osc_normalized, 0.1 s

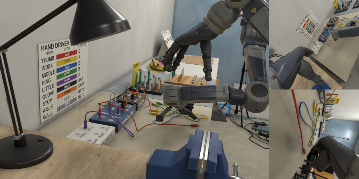R 297 -223 50, -80 -7 -60, 9 -100 0, 9, tips 17 30 106, 18 64 108, 6 43 75, -10 40 66, -21 39 60. L 480 169 338, 5 1 -100, -59 81 -2, 96, tips 15 12 123, 21 -106 124, 4 -106 125, -13 -107 122, -28 -104 102. Base. Camera 745 901 500, -15 -95 -28, -99 14 6

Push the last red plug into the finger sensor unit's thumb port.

[0.001, 0.001, -0.003, 0.000, 0.000, 0.000, 0.82, 0.000, 0.000, 0.000, 0.000, 0.000, 0.000, 0.000, 0.000, 0.000, 0.000, 0.000, 0.000, 0.000, 0.000, 0.000, 0.000, 0.000, 0.000, 0.000, 0.000, 0.000, -1.00, 0.000, 0.000, 0.000, 0.000, 0.000, 0.000, 0.000, 0.000, 0.000, 0.000, 0.000, 0.000, 0.000, 0.000, 0.000, 0.000, 0.000, 0.000]
